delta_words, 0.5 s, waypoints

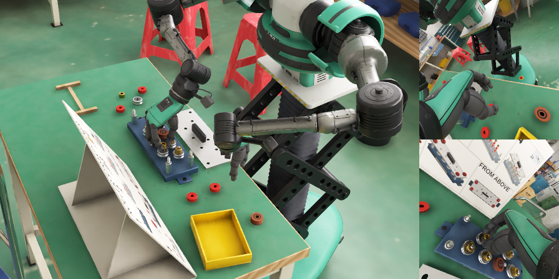R -81 990 1218, 0 100 0, -88 0 -48, 9, tips 15 31 125, 24 55 125, 6 54 126, -10 43 56, -22 42 51. L 116 960 1093, 0 100 0, -29 0 -96, 41, tips 15 -18 124, 24 -75 126, 7 -75 125, -10 -40 66, -21 -39 60. Base. Camera 1053, 3 62 78, 100 -5 0

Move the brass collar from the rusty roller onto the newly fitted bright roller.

R right 2 down 13 near 1 tipaway 0 close 9t499513496i498493498m499494497r500500500l501499501 L right 0 open 1t499500500i501500500m500501500r500500500l500500500 B500500500
